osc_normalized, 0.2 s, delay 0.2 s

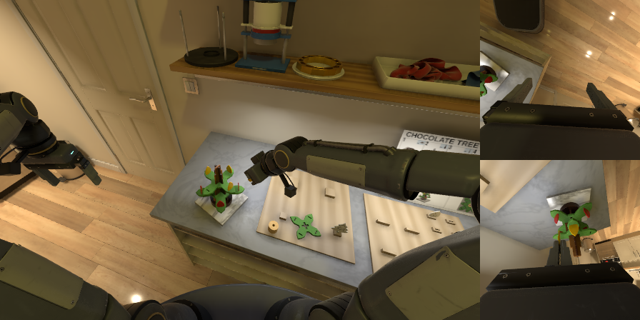R 456 -47 1110, 43 38 -82, -66 75 0, 2. L 400 464 1163, 0 0 -100, 0 100 0, 110. Base. Camera 53 -1 1586, 70 -2 -71, -3 -100 0

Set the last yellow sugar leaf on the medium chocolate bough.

[-0.005, 0.226, -0.005, -0.004, -0.001, 0.067, 0.91, 0.000, 0.000, 0.000, 0.000, 0.000, 0.000, -1.00, 0.000, 0.000, 0.000]
